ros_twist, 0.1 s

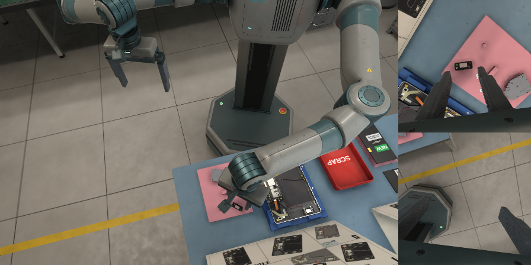R 476 -355 279, 0 0 -100, 0 -100 0, 128. L 719 -21 54, 0 0 -100, -34 -94 0, 48. Base. Camera 952 -47 882, -48 -16 -86, -20 98 -7

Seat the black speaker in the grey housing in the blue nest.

right_twist: {linear: {x: 0.000, y: 0.000, z: 0.000}, angular: {x: 0.00, y: 0.00, z: 0.00}}
right_gripper: {position: 0.128}
left_twist: {linear: {x: 0.004, y: 0.000, z: -0.071}, angular: {x: 0.00, y: 0.00, z: 0.00}}
left_gripper: {position: 0.048}
cmd_vel: {linear: {x: 0.000, y: 0.000}, angular: {z: 0.00}}
